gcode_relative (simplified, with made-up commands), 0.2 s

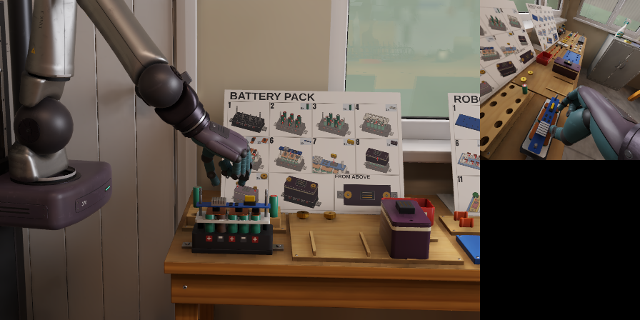R 445 -18 136, -5 35 -94, 99 16 1, 20, tips 15 22 124, 15 71 125, 6 43 74, -10 40 66, -22 39 60. Base. Camera 734 -1326 475, -20 96 -22, 98 20 1

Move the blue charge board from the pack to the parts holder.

G91 G1 X-9.5 Y-2.8 Z-0.7 A0.2 B-0.2 C0.1 S20.6
